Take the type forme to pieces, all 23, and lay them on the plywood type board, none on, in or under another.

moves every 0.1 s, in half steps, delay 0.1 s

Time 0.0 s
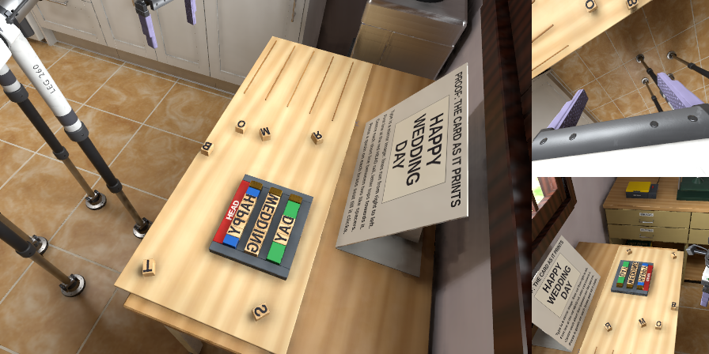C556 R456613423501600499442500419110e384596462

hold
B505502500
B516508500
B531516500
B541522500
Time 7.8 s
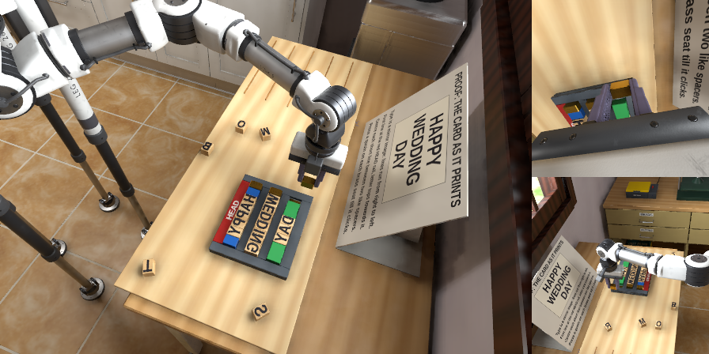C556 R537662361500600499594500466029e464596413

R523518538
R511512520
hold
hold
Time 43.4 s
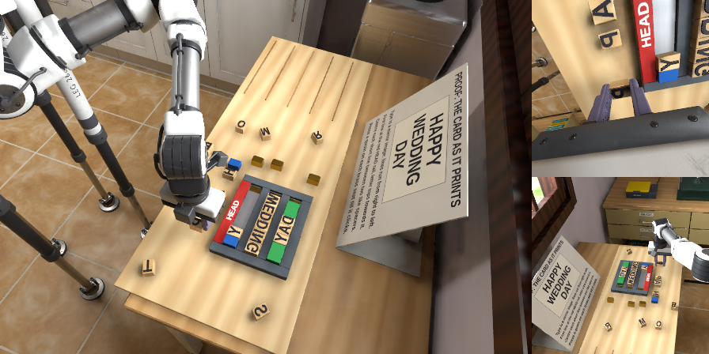C556 R475665331500600500594500466029e459587418

R502526499
R502550499
R502550499
R500530500500500500515
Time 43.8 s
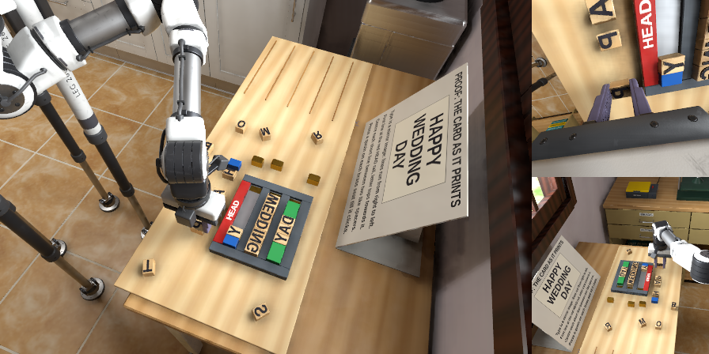C556 R475671331500600500594500466029e460591417

R498512501500500500511
hold
hold
hold
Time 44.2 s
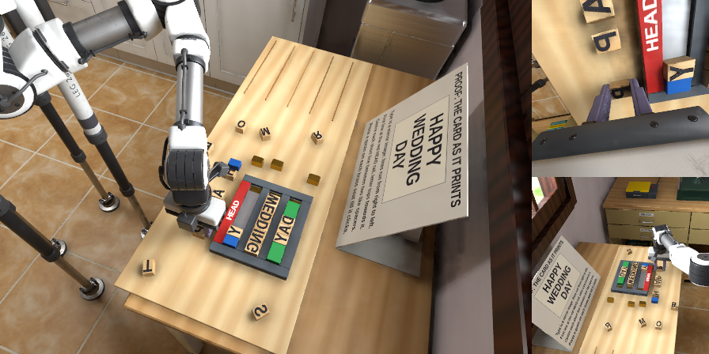C556 R475674331500600500594500466042e461592417

hold
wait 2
R502482499
R504464499
R522454498e495474497
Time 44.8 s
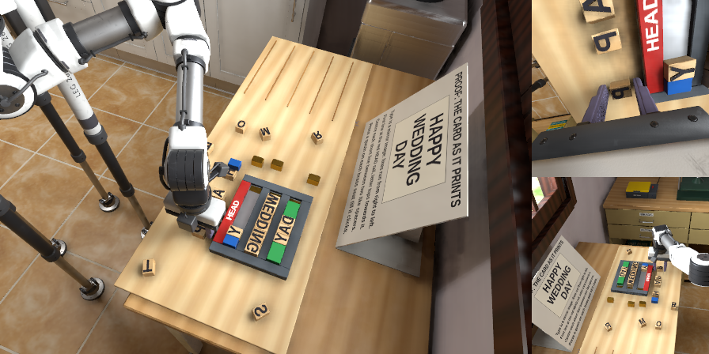C556 R475673331500600500594500466040e460591417

R543460496502500499500
R573472492
R588486491
R577500494
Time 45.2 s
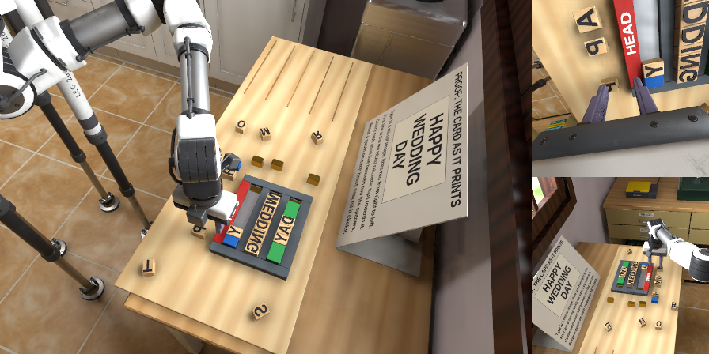C556 R486664330500600500594500466040e461589414

R553510496
R526522497
R509528498e505508493
R500526500
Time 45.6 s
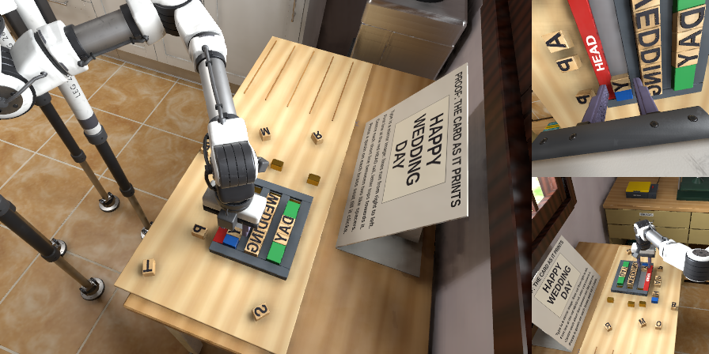C556 R495667329500600500594500466040e464592412

R501518502
R500510500
hold
hold
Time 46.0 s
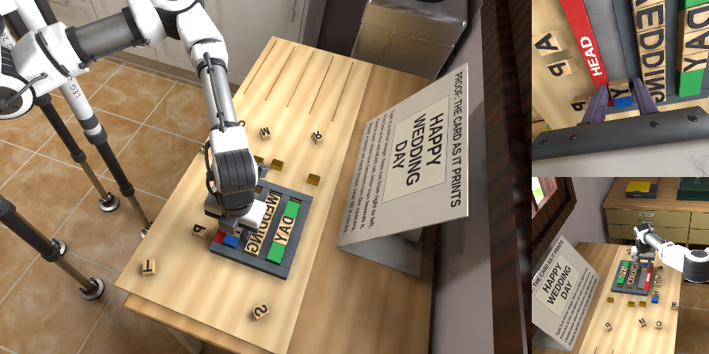C556 R495670329500600500594500466040e464593412

hold
R500500500500500500482
hold
hold
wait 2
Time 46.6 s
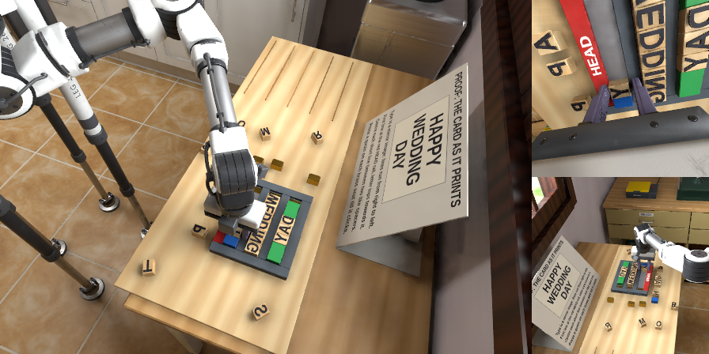C556 R495670329500600500594500466030e464593412

hold
R500494500
R501482502
R497470503500500500490
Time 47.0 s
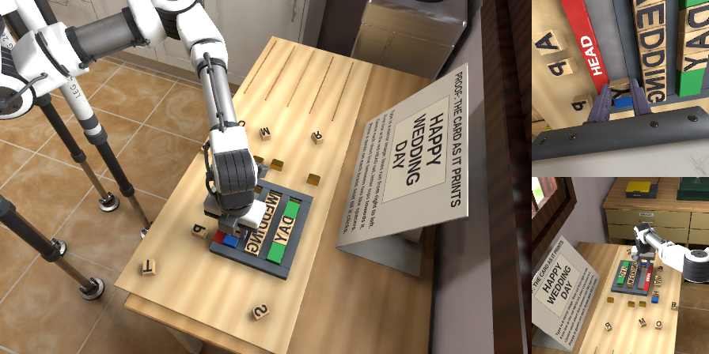C556 R495670329500600500594500466029e464593412

R492462506
R473464501
R448476490e491476505
R430490477e496480498
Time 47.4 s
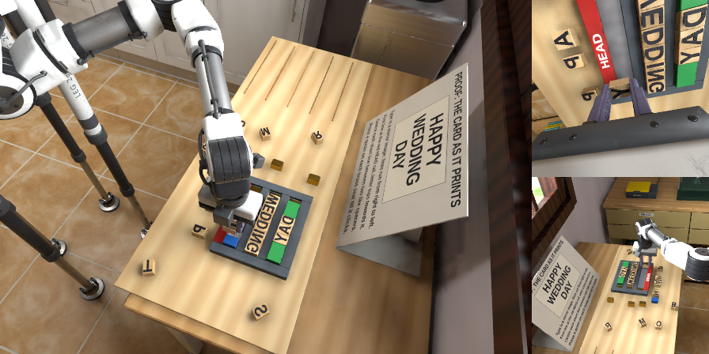C556 R492663329500600500594500466029e462589413

R422496473e499484493
R425504474e504494492
R434516479498500501500e506500488
R453520484
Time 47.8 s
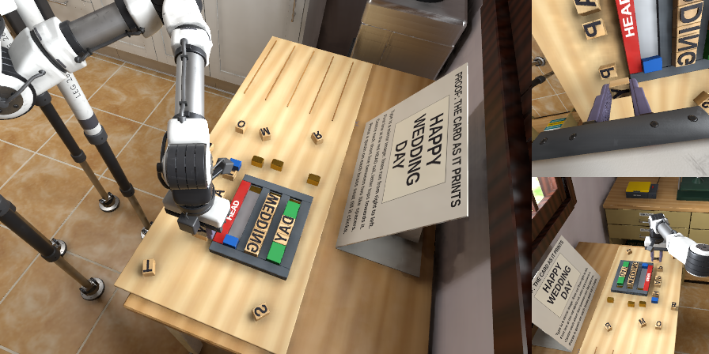C556 R477663324501600500594500466029e462586412

R478512492
hold
hold
R500528500
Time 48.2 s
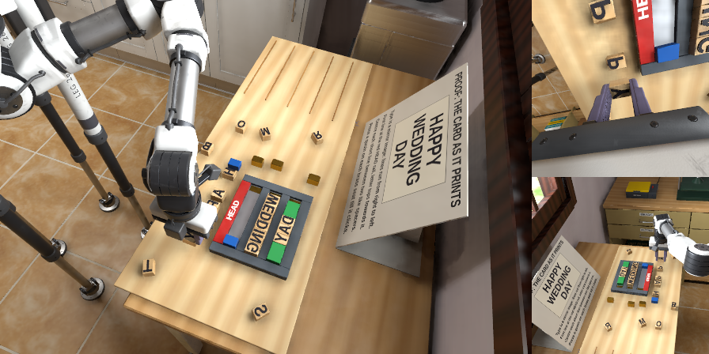C556 R472665323500600500594500466029e463587411

R500552500
R500550500
R502528499500500500515
R500510500500500500511
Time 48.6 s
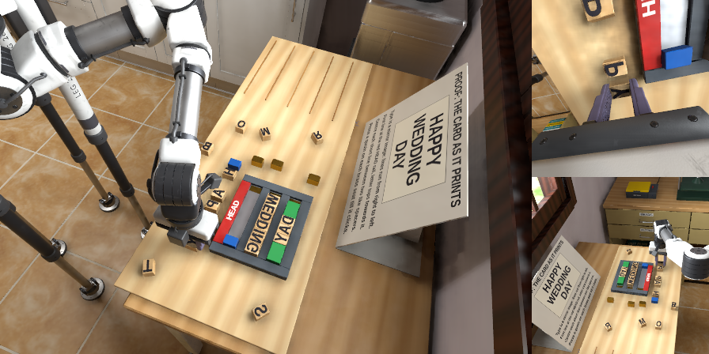C556 R472673323500600500594500466029e464591410

R500504500
hold
hold
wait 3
R500482500
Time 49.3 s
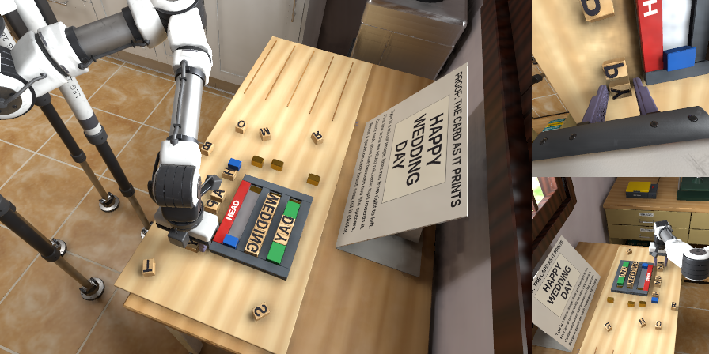C556 R472674323500600500594500466040e464592410

R504466502e493476501
R523456502
R545460502
R575472504
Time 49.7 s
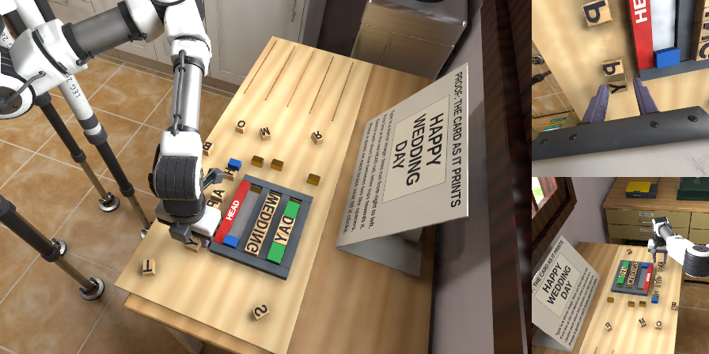C556 R475667323500600500594500466040e463588411

R593486504
R582500506
R557510503
R528522503e505508493
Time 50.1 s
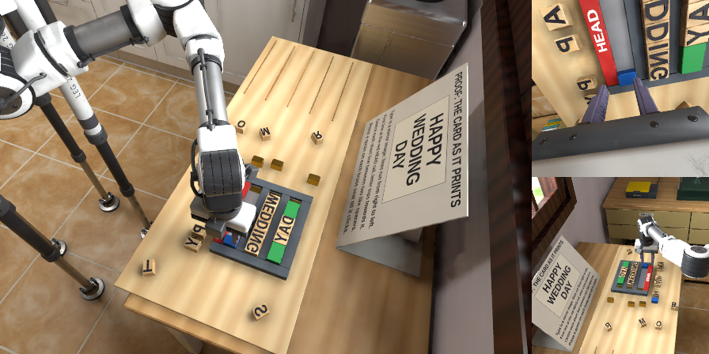C556 R492665324499600500594501466040e465591409

R510528500
R500526500
R499518498
R500510500
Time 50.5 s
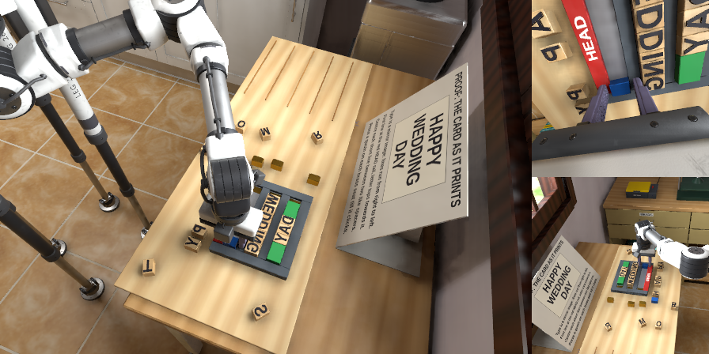C556 R493669324500600500594500466040e465592408

R500504500
hold
hold
R500500500500500500482
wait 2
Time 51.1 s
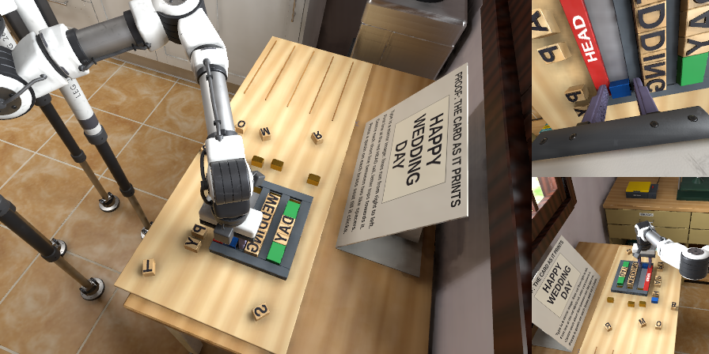C556 R493670324500600500594500466040e465593408

hold
hold
hold
R500494500
R500482500
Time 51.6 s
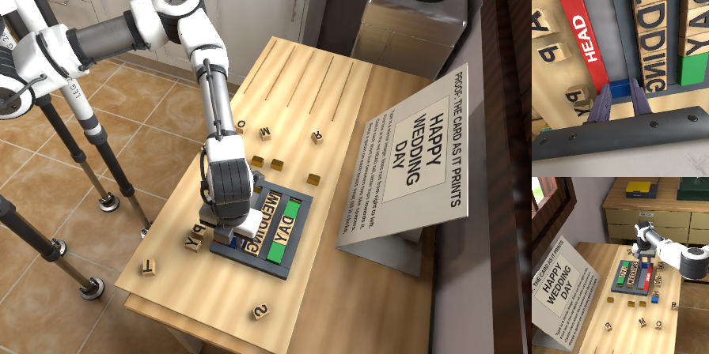C556 R493670324500600500594500466029e465593408

R497470503502500499490
R492462506
R473466499500500500500
R448476483e494476499
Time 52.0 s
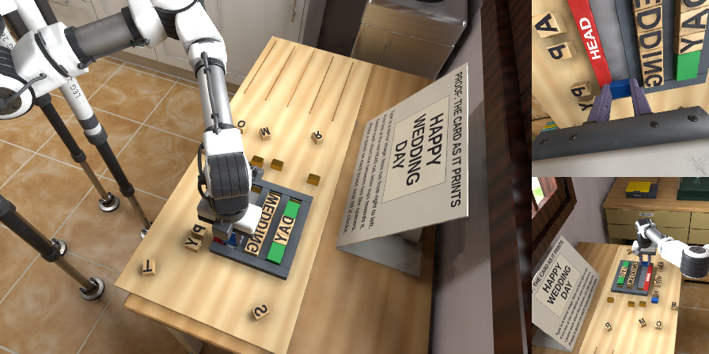C556 R492664325500600500594500466029e464589409

R426488469e500478487
R417496461e505484478
R421506463e508494475
R432516467e511500476
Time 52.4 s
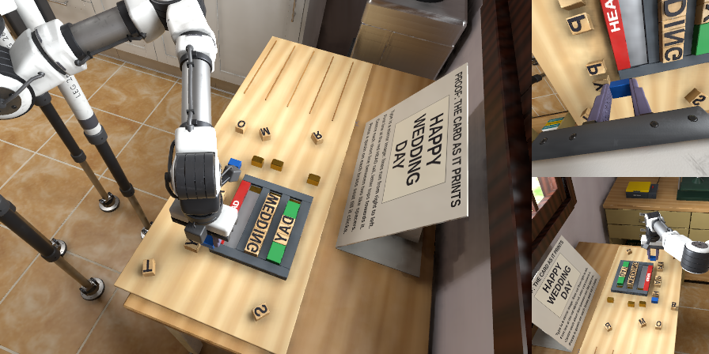C556 R480662320501600500594500466029e464586407

R451518478
R476512489
hold
hold
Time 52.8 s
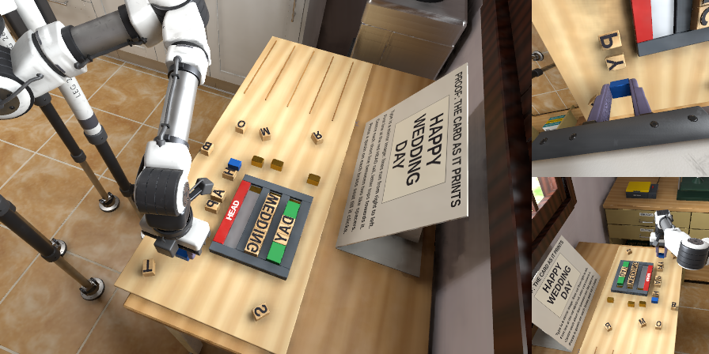C556 R469665315500600500594500466029e466586403

hold
R500526500
R500550500
R500550500
